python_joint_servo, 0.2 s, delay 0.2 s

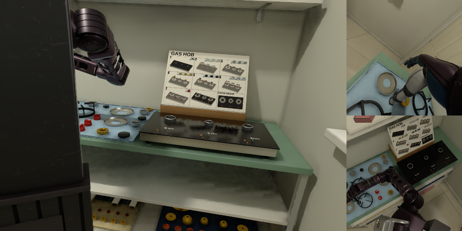R joints 55 25 -62 103 52 -62 12, 501 59 162, 8 11 -99, 57 81 14, 81, tips 13 -11 103, 20 89 104, 5 90 105, -9 34 56, -18 33 50. Torso joints 764. Base. Camera -638 -135 417, 87 -37 -33, -37 -93 6
arm.servo_j([0.954, 0.431, -1.090, 1.792, 0.904, -1.079, 0.203])
arm.gripper.move(0.081)
arm.move_thumb(0.013, -0.011, 0.103)
arm.move_index(0.020, 0.089, 0.104)
arm.move_middle(0.005, 0.090, 0.105)
arm.move_ring(-0.009, 0.034, 0.056)
arm.move_little(-0.018, 0.033, 0.050)
torso.move(0.764)
base.move(0.000, 0.000, 0.000)

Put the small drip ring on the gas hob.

arm.servo_j([0.956, 0.431, -1.085, 1.796, 0.906, -1.086, 0.204])
arm.move_little(-0.017, 0.033, 0.050)
torso.move(0.723)
